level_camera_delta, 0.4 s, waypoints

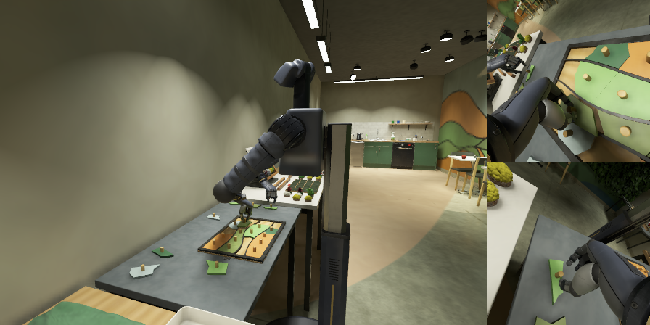R 186 496 1721, 0 100 -1, 75 0 -66, 18, tips 15 24 124, 15 70 125, 7 44 74, -10 40 66, -21 39 59. L 6 503 1375, -11 99 6, -83 -7 -55, 3, tips 16 -33 124, 16 -57 126, 7 -45 65, -10 -42 57, -22 -41 52. Base. Camera 1354, 0 14 99, 100 0 0

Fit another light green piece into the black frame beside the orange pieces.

R500504500501499500501t500501500i500500500m500500500r500500500l500500500 L500503499500500500498t501491497i501510497m500500500r500500500l501501501 B500500500
